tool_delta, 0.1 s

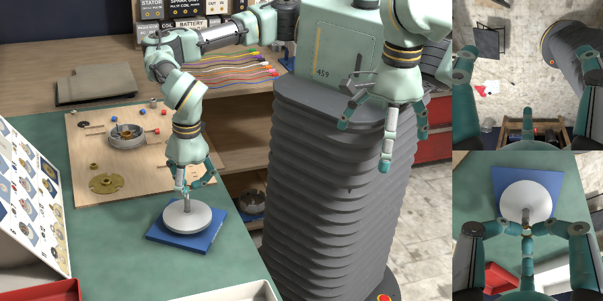R -72 702 923, 0 100 0, 70 0 -72, 15, tips 0 -17 132, 13 7 133, -13 7 133. L 288 468 769, 0 100 0, -73 0 68, 142, tips 0 82 147, 71 -41 147, -71 -41 147. Base. Camera 1601, 1 54 84, 100 -2 0

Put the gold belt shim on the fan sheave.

R499498504500500500485t500503498i495498497m505498497 L500500500500500500500 B500500500
